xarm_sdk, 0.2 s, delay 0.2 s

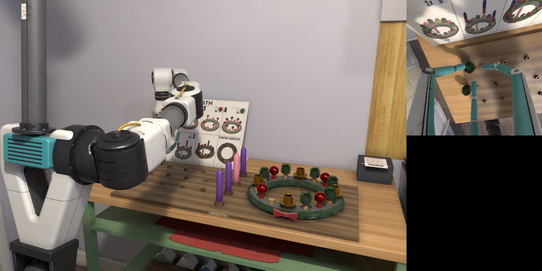R 710 58 943, -1 0 -100, -65 -76 1, 51, tips 0 -32 199, 28 16 199, -27 16 199. Base. Camera -540 -656 1371, 89 38 -25, 39 -92 -1
arm.set_servo_cartesian([709.7, 57.9, 942.9, 179.7, 0.3, -40.2])
arm.set_gripper_position(247)
arm.move_thumb(0.0, -32.0, 199.2)
arm.move_index(27.7, 16.0, 199.1)
arm.move_middle(-27.1, 15.8, 199.3)
base.move(0.0, 0.0, 0.0)

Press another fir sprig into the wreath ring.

arm.set_servo_cartesian([711.7, 70.9, 932.9, 180.2, 0.1, -40.3])
arm.set_gripper_position(245)
arm.move_thumb(0.0, -32.1, 199.2)
arm.move_index(27.8, 16.0, 199.1)
arm.move_middle(-27.2, 15.8, 199.2)
base.move(0.0, -0.1, 0.0)
